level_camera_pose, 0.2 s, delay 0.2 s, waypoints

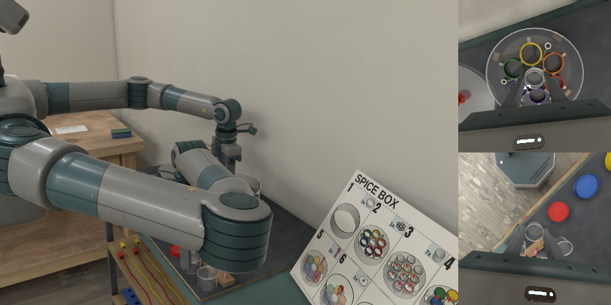R -78 601 874, 0 100 0, 36 0 93, 47. L 1 597 1243, 0 100 0, 40 0 -92, 54. Base. Camera 646, 1 35 94, 100 -2 0
R481650468500600500536500593047 L500649561500600500540500408054 B500500500

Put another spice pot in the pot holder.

R481642468500600500535500593036 L500646561500600500540500408054
